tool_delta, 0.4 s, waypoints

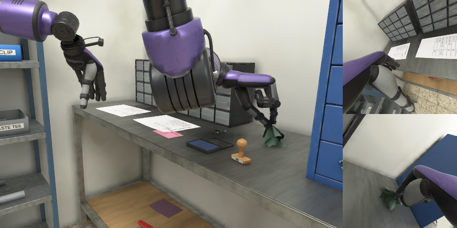R 370 232 959, 43 89 -14, 90 -43 2, 0, tips 26 72 216, 29 95 218, 12 78 110, -18 75 98, -39 73 89. L -347 199 1160, 0 100 0, -11 0 -99, 168, tips 26 19 216, 37 -182 218, 7 -183 219, -22 -184 213, -49 -181 180. Camera 1207, 0 22 98, 100 -1 0

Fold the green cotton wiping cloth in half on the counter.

R515487496489499502501t502518494i503482493m500500500r500500499l501499500 L500500500
